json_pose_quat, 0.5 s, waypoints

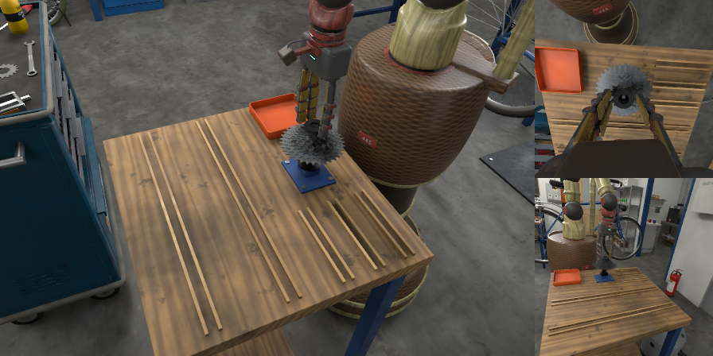R 441 -7 156, 0 0 -100, 27 96 0, 51. Base. Camera 1000 391 668, -51 -48 -71, -71 71 3
{"arm": {"position": [0.441, -0.007, 0.156], "rotation": [0.001, 0.134, 0.991, -0.001], "gripper": 0.051}, "base": [0.000, 0.000, 0.000]}

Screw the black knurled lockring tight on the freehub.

{"arm": {"rotation": [0.000, 0.138, 0.990, -0.002], "gripper": 0.039}}
